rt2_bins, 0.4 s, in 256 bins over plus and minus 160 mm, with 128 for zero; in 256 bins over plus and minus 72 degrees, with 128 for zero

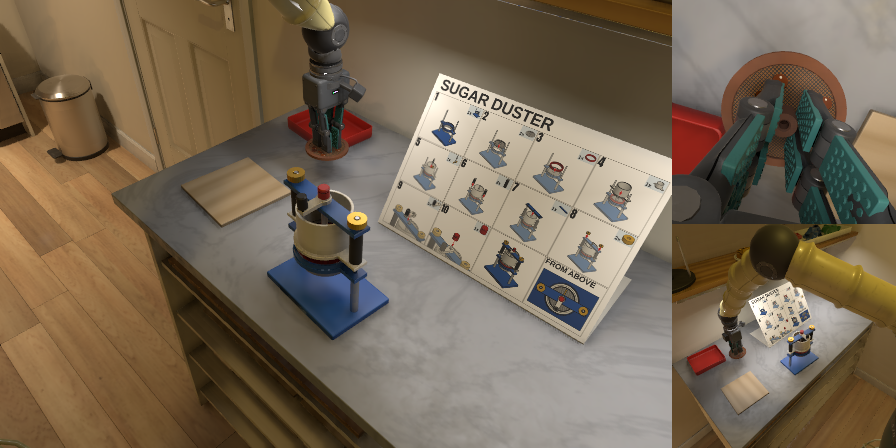R 849 -317 93, 0 0 -100, -87 49 0, 13. Base. Camera -46 -654 680, 72 25 -65, 33 -94 0

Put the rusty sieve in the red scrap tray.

0 194 156 118 129 129 105 238 128 128 128
